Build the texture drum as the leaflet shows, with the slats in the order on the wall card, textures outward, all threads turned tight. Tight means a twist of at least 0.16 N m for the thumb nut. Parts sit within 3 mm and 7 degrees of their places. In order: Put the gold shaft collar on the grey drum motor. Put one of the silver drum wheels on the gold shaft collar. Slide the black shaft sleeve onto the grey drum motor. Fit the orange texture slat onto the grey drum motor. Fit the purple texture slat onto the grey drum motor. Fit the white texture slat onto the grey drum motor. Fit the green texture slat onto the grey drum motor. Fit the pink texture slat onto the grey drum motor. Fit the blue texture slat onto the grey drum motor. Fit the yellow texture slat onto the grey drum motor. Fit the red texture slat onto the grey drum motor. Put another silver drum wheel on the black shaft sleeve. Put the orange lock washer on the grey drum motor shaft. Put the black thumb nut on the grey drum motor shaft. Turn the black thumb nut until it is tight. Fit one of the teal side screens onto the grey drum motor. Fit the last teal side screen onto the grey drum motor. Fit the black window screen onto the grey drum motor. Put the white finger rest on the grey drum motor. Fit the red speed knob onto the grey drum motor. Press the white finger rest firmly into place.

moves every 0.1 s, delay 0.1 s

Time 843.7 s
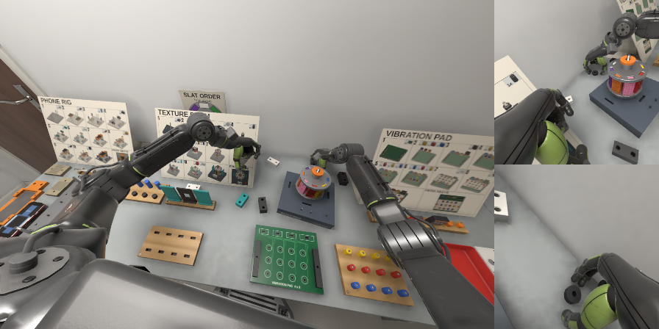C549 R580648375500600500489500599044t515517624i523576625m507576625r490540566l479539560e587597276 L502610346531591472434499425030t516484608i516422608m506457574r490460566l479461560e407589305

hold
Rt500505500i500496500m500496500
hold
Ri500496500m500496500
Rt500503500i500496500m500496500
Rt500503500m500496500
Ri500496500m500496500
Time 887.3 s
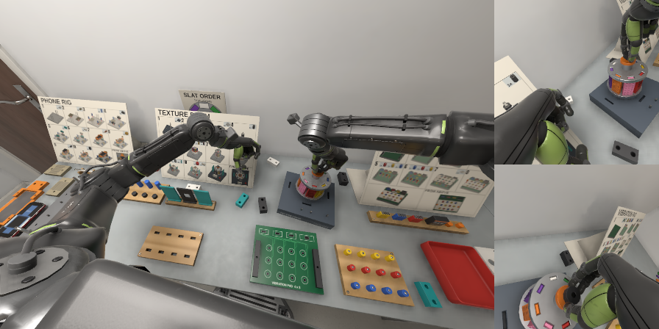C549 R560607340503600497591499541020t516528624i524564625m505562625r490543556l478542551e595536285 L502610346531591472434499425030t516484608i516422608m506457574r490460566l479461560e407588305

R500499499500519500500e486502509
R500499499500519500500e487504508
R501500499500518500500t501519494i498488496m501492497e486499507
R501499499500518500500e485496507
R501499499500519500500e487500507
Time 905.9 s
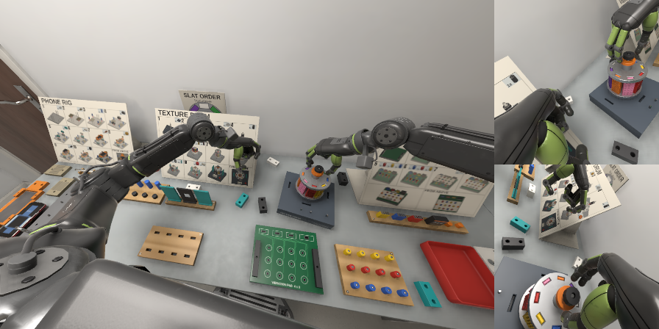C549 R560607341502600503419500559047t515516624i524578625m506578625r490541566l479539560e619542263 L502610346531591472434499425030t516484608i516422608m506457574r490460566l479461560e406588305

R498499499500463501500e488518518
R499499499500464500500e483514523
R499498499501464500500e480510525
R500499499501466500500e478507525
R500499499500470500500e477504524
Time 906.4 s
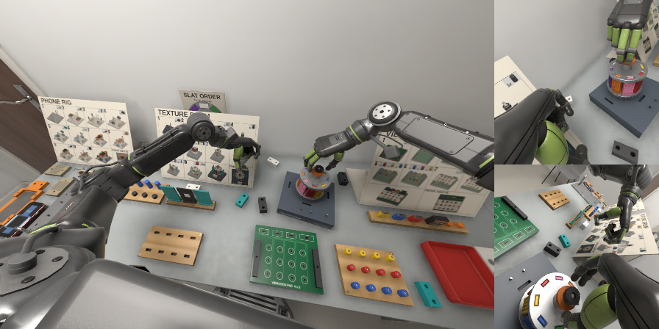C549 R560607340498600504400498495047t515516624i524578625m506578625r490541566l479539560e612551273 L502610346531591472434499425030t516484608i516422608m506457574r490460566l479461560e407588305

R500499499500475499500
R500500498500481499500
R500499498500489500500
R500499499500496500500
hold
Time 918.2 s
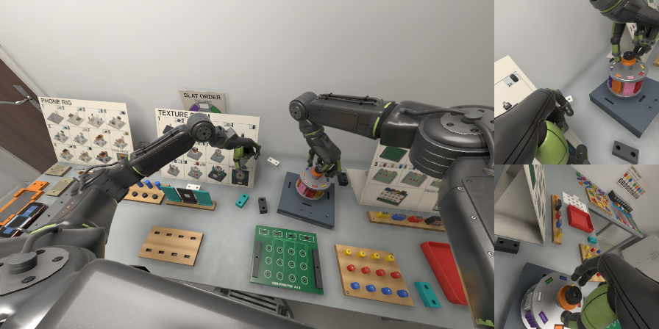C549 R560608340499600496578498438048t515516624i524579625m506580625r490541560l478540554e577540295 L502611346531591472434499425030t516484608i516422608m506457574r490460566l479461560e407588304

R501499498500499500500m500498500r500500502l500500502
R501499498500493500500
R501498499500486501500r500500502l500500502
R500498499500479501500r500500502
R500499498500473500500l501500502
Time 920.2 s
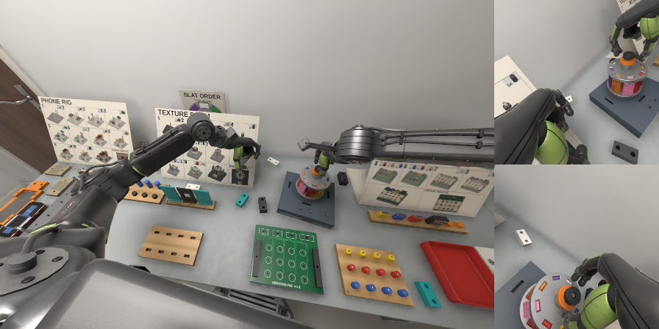C549 R560607340505600501514499599047t515515624i524578625m506578625r490540566l479539560e609527271 L502610346531591472434499425030t516484608i516422608m506457574r490460566l479461560e407588305

R501500499500465501500e515511485
R501500499500468500500
R500498500500471500500
R500498500500472500500
R500499500501472500500e509526498
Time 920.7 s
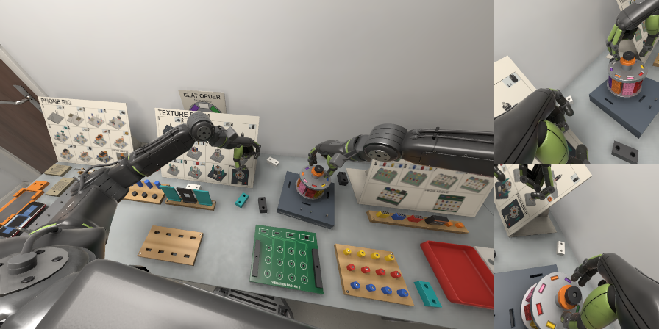C549 R560607340503600502453500588047t515515624i524578625m506578625r490540566l479539560e616531264 L501610346531591472434499425030t516484608i516422608m506457574r490460566l479461560e406588305

R500499500500472500500e509538500
R501500499500469500500
R501500498500465500500
R499498499500463501500
R498499500500463501500
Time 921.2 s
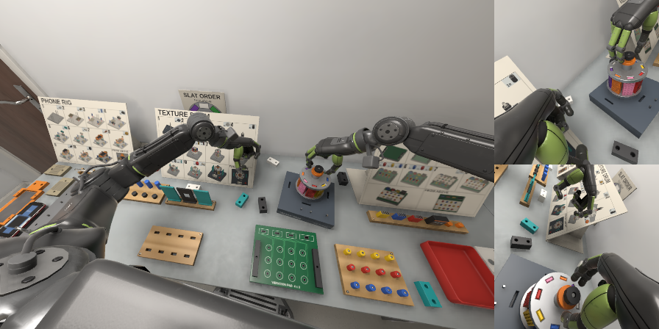C549 R560607340502600504413500549047t515515624i524578625m506578625r490540566l479539560e618546265 L501610346531591472434499425030t516484608i516422608m506457574r490460566l479461560e406588305

R499499500501463500500e482511524
R500499499501464500500e479506525
R500499499500466500500e476505526
R500500499500469499500e475505525
R499498499500475499500e478501520
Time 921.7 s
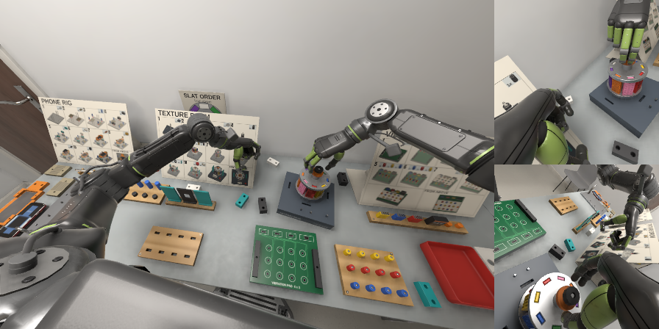C549 R560607340497600504401498484047t515515624i524578625m506578625r490540566l479539560e609552276 L501611346531591472434499425030t516484608i516422608m506457574r490460566l479461560e406588305

R500498499500481500500
R500499498500489500500
R500500498500496499500
hold
R501499499500500500500
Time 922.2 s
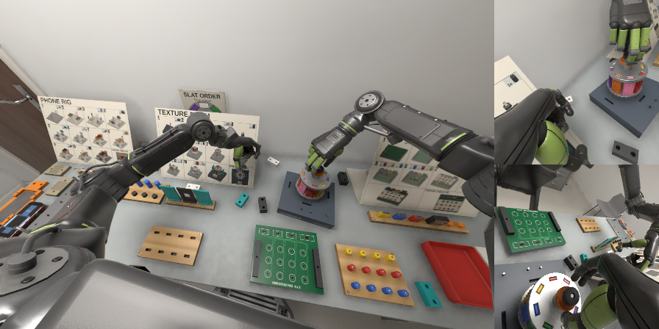C549 R560607340497600503411498455047t515515624i524578625m506578625r490540566l479539560e602552282 L502610346531591472434499425030t516484608i516422608m506457574r490460566l479461560e407588305

hold
Rt500504500i500497500m500497500
Rt500505500i500495500m500495500
Rt500505500
Rt500505500i500495500m500495500
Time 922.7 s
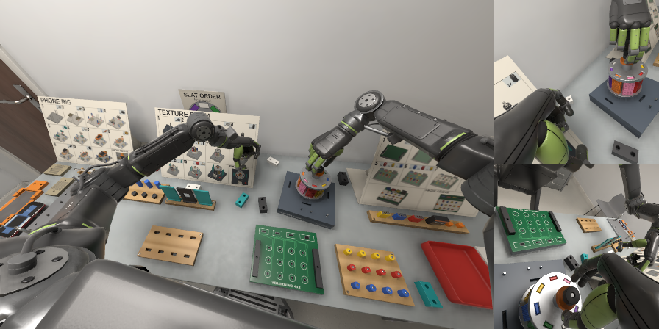C549 R560607340497600503411498455042t515518624i524575625m506575625r490540566l479539560e602552283 L502610346531591472434499425030t516484608i516422608m506457574r490460566l479461560e407588305

Rt500504500i500495500m500495500
Rt500504500i500495500m500495500
Rt500505500i500495500m500495500
Rt500505500i500495500m500495500
Rt500505500i500495500m500495500
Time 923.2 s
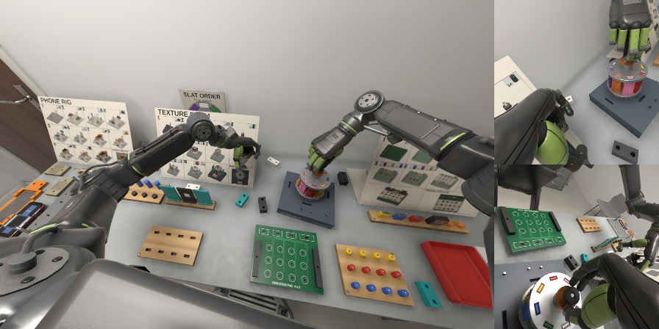C549 R560607340497600503411498455028t515525625i524567625m506567625r490540566l479539560e602552283 L502610346531591472434499425030t516484608i516422608m506457574r490460566l479461560e407588305

Rt500500499i499500500m500495500
Rt500503500i500498500m500499500
R500500499500503500500t501511497i499495498m500497498r500500498l500500499
R500500499500506500500t501517496i499492498m500495497r500500497l500500497
R500499498500510500500
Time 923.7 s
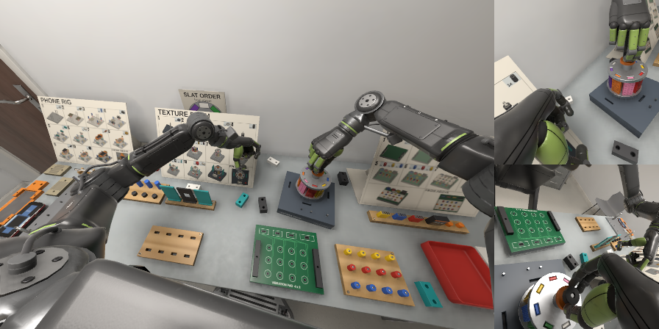C549 R560607340497600503409498458022t515527624i524565625m506564625r490540565l479539559e602552282 L502610346531591472434499425030t516484608i516422608m506457574r490460566l479461560e407588305

R500499498500513500500t502515496i499492498m500494498r500500497l501500497
R499499499500515500500r500500497
R499499498501517500500t504515496l501501498
R499499498501518500500r500500497l500500498
R500499498500518500500t504516496l500500498e512495488
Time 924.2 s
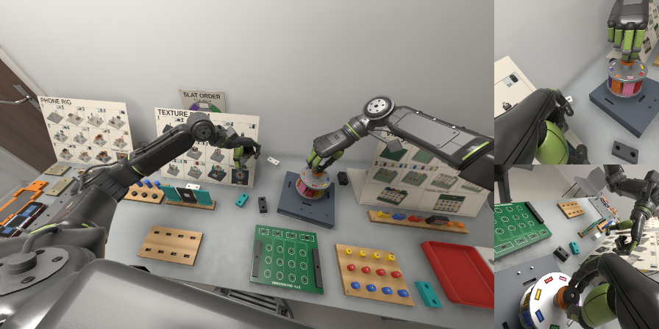C549 R560607340498600504401499484021t513528624i524564625m506563625r490540561l479540555e608552277 L502610346531591472434499425030t516484608i516422608m506457574r490460566l479461560e406588305

R500499499500518500500t504518495i499492498m500493498r500501497l500500498
R499499499500518500500t505520494i498490497m500492497l500501498
R499499498500518500500t504519494i498491497r500501498
R499499498500518501500t505520494i498491497r500501498l500501499
R499499498500518500500t505521493i499490497l500501499
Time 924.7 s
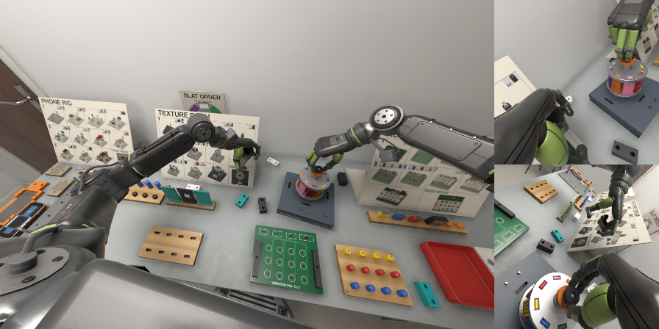C549 R560608340500600504402499518021t514528624i524564625m506563625r490541557l479541552e614551270 L501611346531591472434499425030t516484608i516422608m506457574r490460566l479461560e406588304

R499499498500518500500r500501499e507491490
R499499498500518500500r500501499e506491491
R499499498500518500500e504490493
R499499498500518500500
R499499497500518499500
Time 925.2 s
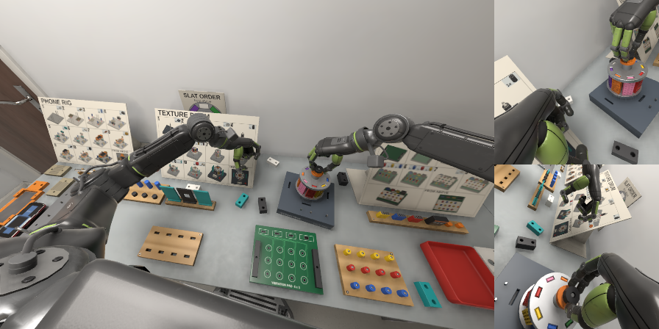C549 R560607340500600504414498551020t514528624i525564625m507563625r490542556l478541551e618546265 L501610346531591472434499425030t516484608i516422608m506457574r490460566l479461560e406588305

R498499498500516500500
R498499498500515500500
R498499498500512500500
R498499498500509500500t507520494m499491496
R498499498500506500500
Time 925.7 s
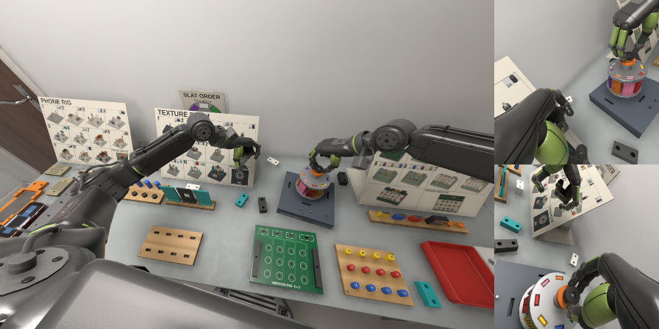C549 R560607340501600504431498572020t513528624i525564625m507563625r490542556l478541551e619541262 L501610346531591472434499425030t516484608i516422608m506457574r490460566l479461560e406588305

hold
R498499498500500499500
hold
hold
R498499498500503500500
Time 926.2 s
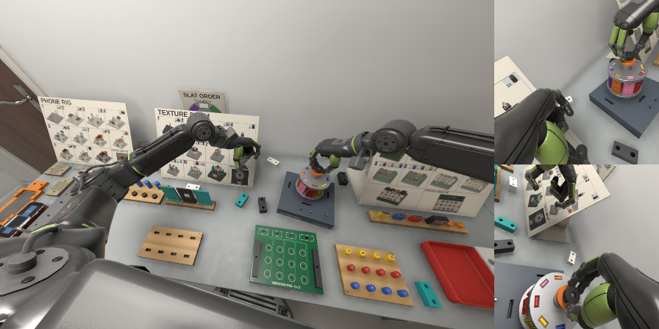C549 R560607340502600504434498575020t515528624i524564625m506563625r490542556l478541551e619539262 L501610346531591472434499425030t516484608i516422608m506457574r490460566l479461560e406588305

R498499498500506500500e497492503
R498499498500510499500
R498499498500513499500
R498500498500516500500i497489497m500493497
R498500498499518500500
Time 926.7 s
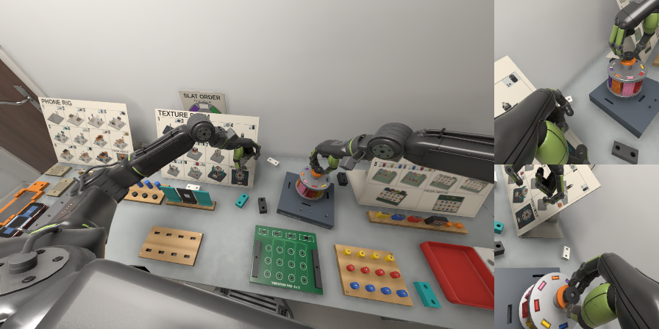C549 R560608340502600504448498585020t515528624i524564625m506562625r490542556l478541551e618536262 L501611346531591472434499425030t516484608i516422608m506457574r490460566l479461560e406588304

R498500498499519499500
R498500498500518499500
R498500498500518500500
R498500498500519500500e493498509
R498500499500518499500
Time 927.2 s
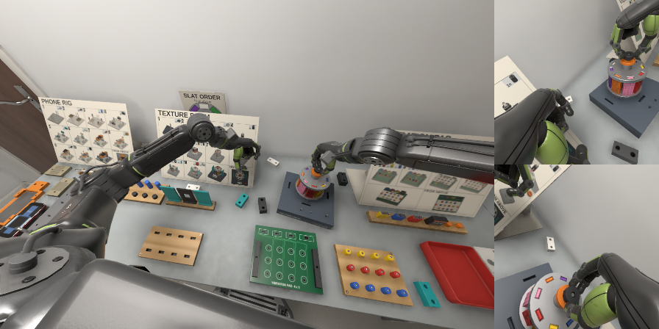C549 R560608340503600502480498598020t515529624i523565626m506563625r490542556l478541551e617535264 L501611346531591472434499425030t516484608i516422608m506457574r490460566l479461560e406588305

R498500499500516499500
R498500499499513499500
R498500499499510499500
R499500498500506500500
hold
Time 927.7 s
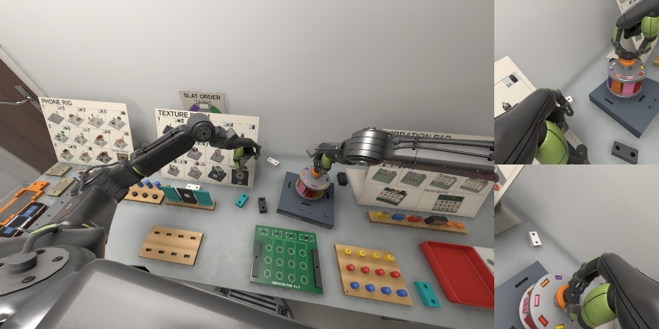C549 R560608340504600501505499600020t515529624i523565626m506563625r490542556l478541551e614535268 L501611346531591472434499425030t516484608i516422608m506457574r490460566l479461560e406588305

hold
R498500499499503499500
R498500499499507499500
R498500499500511499500
R498500499500514499500
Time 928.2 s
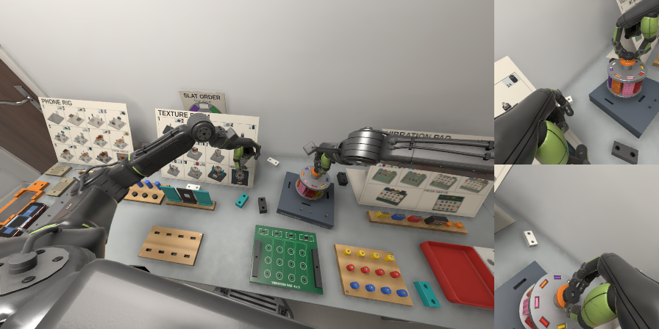C549 R560608340504600501513499599020t516529624i523565626m506563624r490542556l478541551e613535269 L501611346531591472434499425030t516484608i516422608m506457574r490460566l479461560e406588305

R498499499500516500500t504519494i499488496e488497512
R498499500499517500500
R498499500499518499500
R499499499500518499500
R499499499500518500500
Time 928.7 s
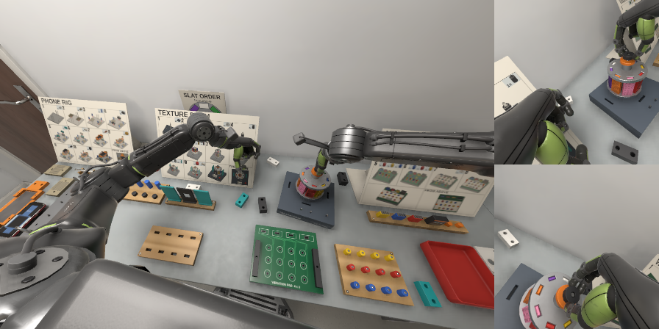C549 R560607340504600500543499590020t515529624i524565625m506563624r490542556l478541551e608534275 L501610346531591472434499425030t516484608i516422608m506457574r490460566l479461560e406588305

R499498500500518500500
R499498500500518499500
R499498500499518499500e484499513
R499499500499519499500e484499513
R499499500500519499500e485501512
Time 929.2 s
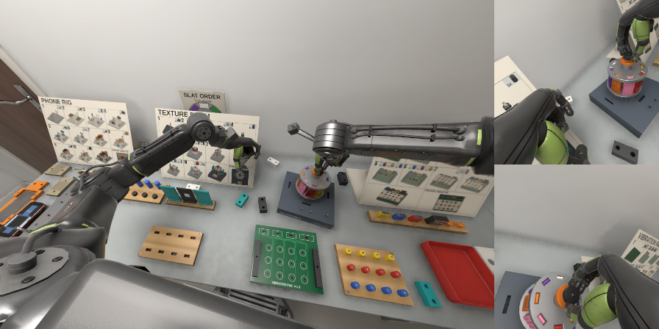C549 R561607340503600498571499571020t515529624i524565625m506563624r490542556l478541551e601534280 L502610346531591472434499425030t516484608i516422608m506457574r490460566l479461560e407588305

R499499500500518500500e486502511
R499499500500518500500
R500499500500518500500
R500499500500518499500
R500499500500517499500
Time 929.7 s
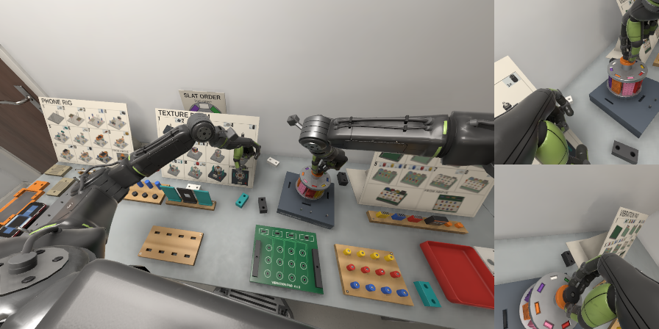C549 R560608340502600497590499543020t515528624i524565625m506562624r490542556l478541551e595535286 L502610346531591472434499425030t516484608i516422608m506457574r490460566l479461560e407588305

R500499500499515500500
R500499500499512500500
R500499500500509500500
R500499500500505500500
hold
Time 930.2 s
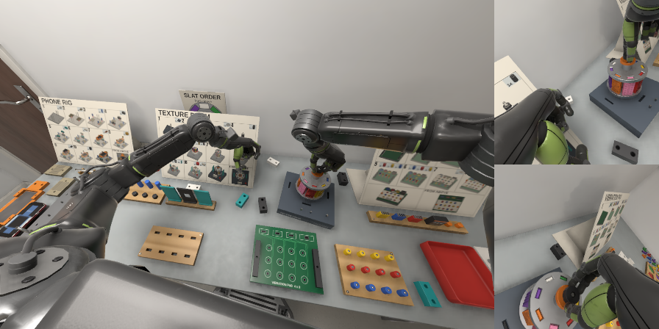C549 R560608340502600496598499521020t515529624i524565625m506562624r490542556l478541551e591538289 L502610346531591472434499425030t516484608i516422608m506457574r490460566l479461560e407588305

hold
R500499500500504499500
R501499500500508499500
R501499500500511500500e492500504
R500499500500514500500e488496505
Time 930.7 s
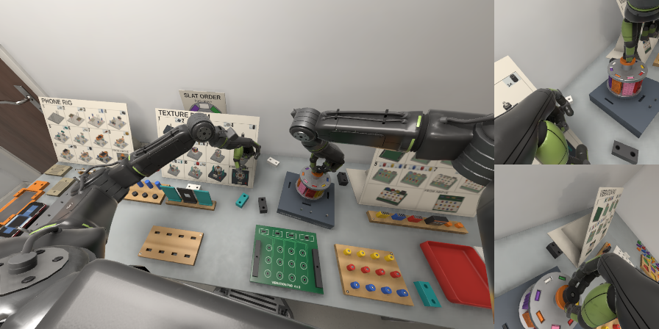C549 R560608340502600496599499513020t515528624i524565625m506562624r490542556l478541551e589538290 L502610346531591472434499425030t516484608i516422608m506457574r490460566l479461560e407588305

R500499500500517500500e485495506
R501499501500518500500e486499506
R501499501500519500500
R501498500500519500500
R501498500500519500500
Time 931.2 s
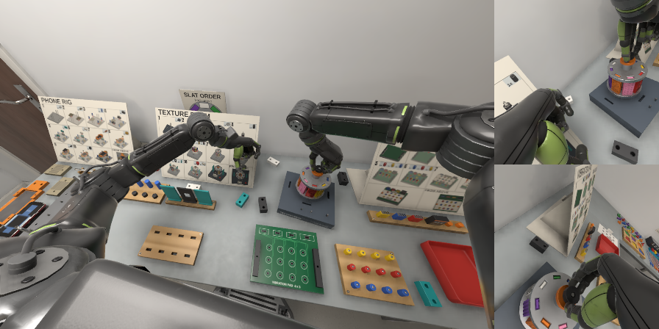C549 R560607340500600496598499480020t514529624i524565625m506562624r490542556l478541551e584537292 L502610346532591472434500425030t516484608i516422608m506457574r490460566l479461560e407588305

R501499501500519500500
R501499500500517500500e488501505
R501498500500516500500e488496504
R501498500500513500500e491499503
R501499500500509500500
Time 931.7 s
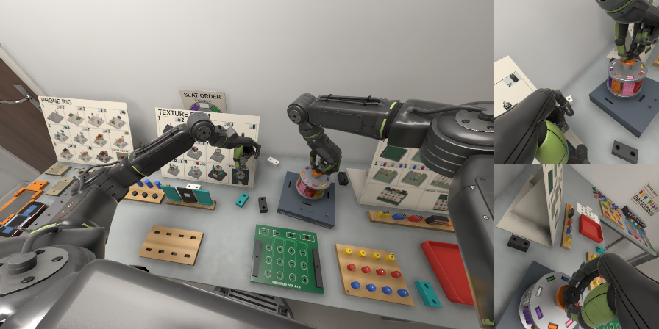C549 R560607340499600496587499451020t514529624i524565625m506563625r490542556l478541551e579539294 L502610346532591472434500425030t516484608i516422608m506457574r490460566l479461560e407588305

R501499500500505500500
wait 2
Rt506515496i498491497m500494498
Rt502505499i499497499m500498499
Rt500499500i500501500m500501500
Rt500497500i500503500m500503500
Rt501495500i500505500m500505500
Rt502487500i500513500m500514500r500500503l500499501
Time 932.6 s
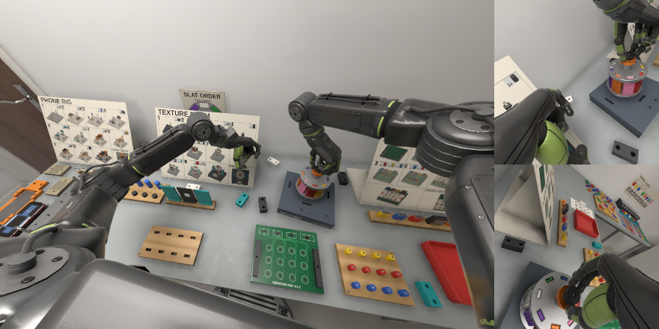C549 R560607340499600496584499445024t512527624i524567625m506565625r490542556l478541551e578539294 L502610346532591472434499425030t516484608i516422608m506457574r490460566l479461560e407588305

Rt502490500i500510500m500514500r500499504l500498505
Rm501508500r500498507l500499504
Rm501501500r500500504
R501498498r500500503l501500502
R501498498500499500500r500500502
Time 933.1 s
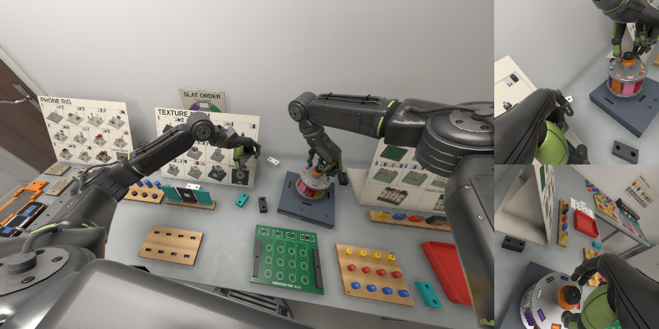C549 R560607340499600496584499445048t514516624i524578625m506579625r490541562l478540555e578539294 L502610346532591472434499425030t516484608i516422608m506457574r490460566l479461560e407588305

R501499499500493500500l500500502
R501499499500486500500r500500502l500500502
R501499498500479500500r500500502
R501499498500473500500
R501499498500469500500r500499501l500500501e512488493
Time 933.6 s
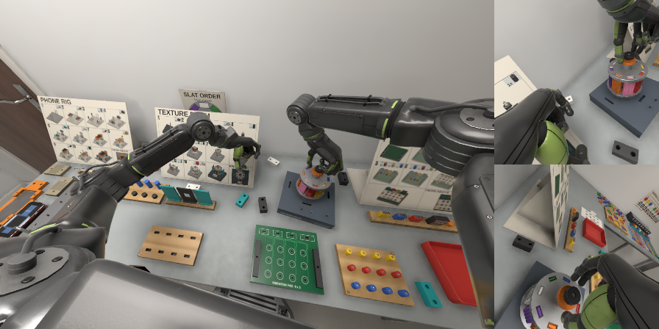C549 R560607340500600496593499463048t514515624i524578625m507578625r490541565l478540558e580537293 L502610346532591472434499425030t516484608i516422608m506457574r490460566l479461560e407588305

R501499498500466500500e514486491
R501498499500464500500l500499501e517487489
R501499498500463500500e520490488
R500499498500464501500e521491486
R500499498500464501500e522493485
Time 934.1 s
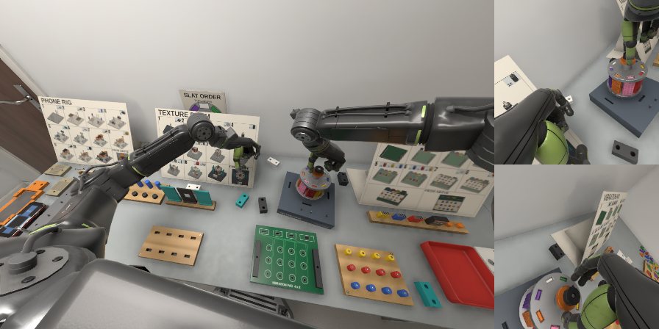C549 R561608340503600496596498527048t514515624i524578625m507578625r490540566l478539560e588531288 L502611346532591472434499425030t516484608i516422608m506457574r490460566l479461560e407588305

R501499499500464500500e523495483
R501498499501465500500e524496482
R500500498501465500500e525499480
R500498499500464501500e525500479
R500499499500464501500e525502478
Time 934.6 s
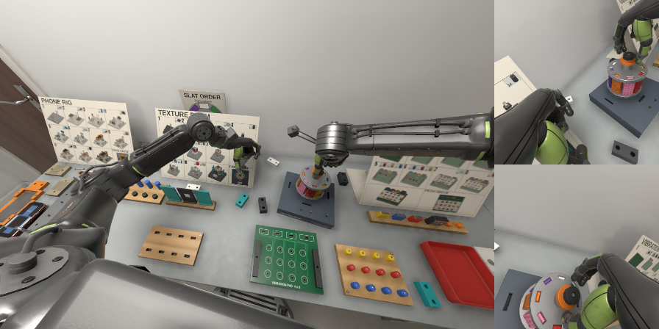C549 R560607340504600499557498582048t514515624i524578625m507578625r490540566l478539560e601528279 L502610346532591472434500425030t516484608i516422608m506457574r490460566l479461560e407588305

R501499499500464500500e523503478
R501500499500464500500e520504479
R500498499500464501500e520508480
R500498498500464501500e518511483
R501500498500465500500
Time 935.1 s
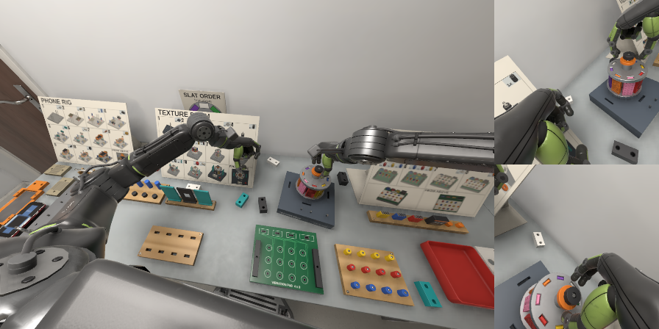C549 R560607340504600501492499600048t514515624i524578625m507578625r490540566l478539560e613529267 L502610346532591472434499425030t516484608i516422608m506457574r490460566l479461560e407588305

R501500499500468500500
R501499500501471501500e506512496
R500499500501472501500e509527497
R500499500500470500500e508536499
R501499499500468499500
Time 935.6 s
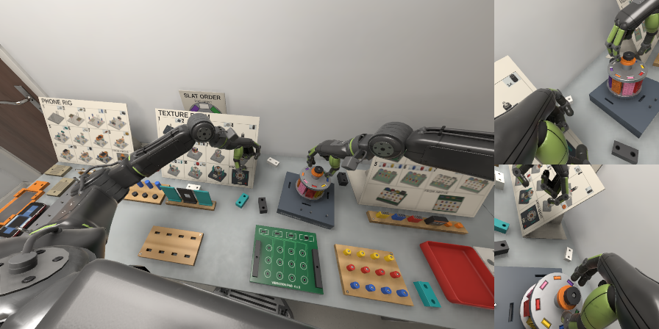C549 R560608340502600503437499578048t514515624i524578625m507578625r490540566l478539560e618537263 L502611346531591472434499425030t516484608i516422608m506457574r490460566l479461560e407588305

R501499499500466500500
R499498500500464501500
R498499499500463500500
R498499499501463500500e482511524
R499499499501466500500e480506524
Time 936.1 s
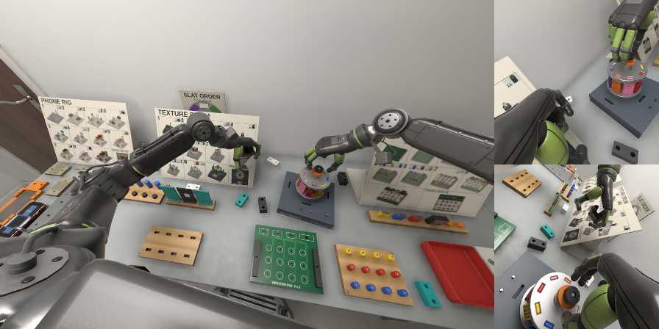C549 R560607340500600504403499524048t514515624i524578625m507578625r490540566l478539560e616550268 L502610346531591472434499425030t516484608i516422608m506457574r490460566l479461560e406588305

R500499499500470500500e479505523
R500499499500476500500e481504520
R500499499500483500500
R500499499500490499500
hold
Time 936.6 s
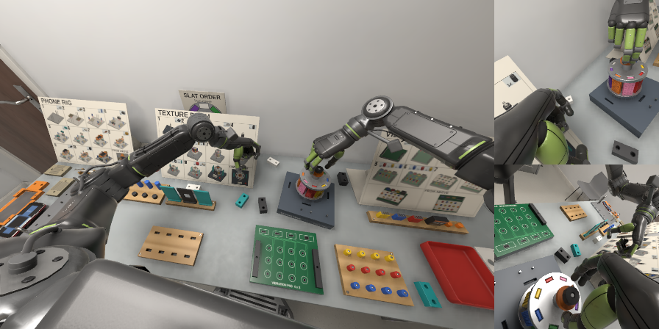C549 R560607340497600503403498474048t514515624i524578625m507578625r490540566l478539560e607552278 L502610346531591472434499425030t516484608i516422608m506457574r490460566l479461560e407588305

R500499499
hold
Rt501505500i500495500m500496500
hold
Ri500495500m500496500
Rt500504500i500495500m500496500
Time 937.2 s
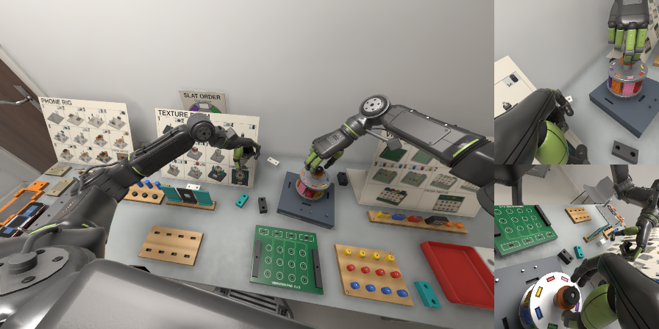C549 R560608340498600503404499471041t515519624i524574625m507575625r490540566l478539560e606552279 L501610346531591472434499425030t516484608i516422608m506457574r490460566l479461560e406588305

Ri500495500m500496500
Rt500503500i500495500m500496500
Rt500503500i500495500m500496500
Rt500503500i500495500m500496500
Rt500503500i500495500m500496500
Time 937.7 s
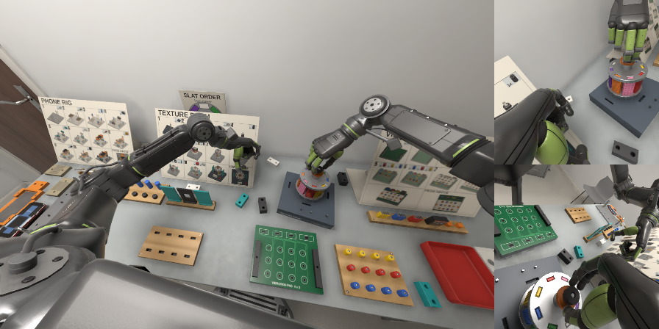C549 R560608340498600503404499471030t515523624i524567625m507569625r490540566l478539560e606552279 L502610346531591472434499425030t516484608i516422608m506457574r490460566l479461560e407588305

Rt500504500i499500500m500496500
Rt500504500m500496500
Rt500499500m500496500
Rt500501500i500498500m499500500
R500499499500503500500t500508498i500494499m499497499r500500498l501500499
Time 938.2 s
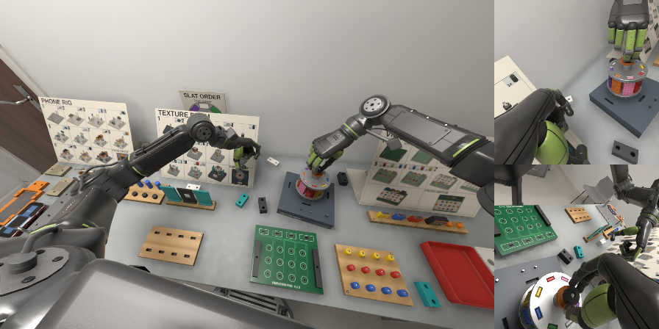C549 R560607340498600503404499471024t515526624i524566626m507564625r490540566l478539560e606552279 L502610346531591472434499425030t516484608i516422608m506457574r490460566l479461560e407588305

R500499499500507500500t501515497i499491498m500494498r500500497l501500497
R500499499500511500500m500494498r500500497
R500499499500514500500t502514497i498491498m500493498r500500497l501500497
R499499499501516500500t503515496m500493497r500500497l501501497
R499499499501517500500t504517495i498490497m500492497r500500497
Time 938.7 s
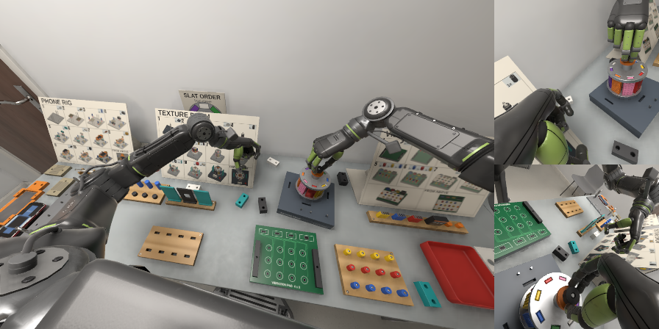C549 R560608340498600503401499486021t513528624i524565626m506564625r490540563l479539557e609552276 L502610346531591472434499425030t516484608i516422608m506457574r490460566l479461560e406588305

R500499499500518501500t505519494m499491496r500500497l500500498e511496489
R500499499500519501500t507520494i498490497r500500497l500500498e510494488
R500499499500519500500t508520494l500500498e509494489
R499499498500518500500r500501498l500501498e508494489
R499499498501518500500
